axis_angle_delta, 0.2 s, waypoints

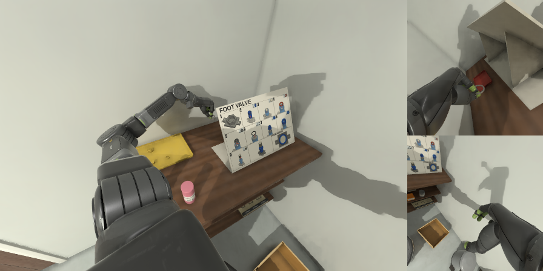R 349 -257 1237, 0 0 -100, 97 25 0, 62, tips 15 8 124, 24 85 125, 6 86 125, -10 40 66, -21 39 60. L 442 573 982, 27 -6 -96, -94 22 -27, 0, tips 8 -46 123, 18 -45 123, 6 -45 65, -10 -42 58, -21 -41 52. Base. Head 55 38. Camera 67 72 1375, 42 64 -64, 82 -57 -4

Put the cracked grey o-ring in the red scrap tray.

right position: 0.0 0.0 0.0; rotation: 0.94 -0.35 -0.05 0.1; gripper: 6.3; thumb: 0.0 -0.1 0.0; index: 0.0 0.0 0.0; middle: 0.0 0.0 0.0; ring: 0.0 0.0 -0.1; little: 0.0 0.0 0.0
left position: 1.1 0.0 -1.3; rotation: -0.42 -0.66 -0.62 0.8; thumb: 0.6 -0.5 -0.1; index: 0.0 0.2 -0.1; middle: 0.0 0.0 0.0; ring: 0.0 -0.1 0.0; little: 0.0 0.0 0.0
base: 0.0 0.0 0.0
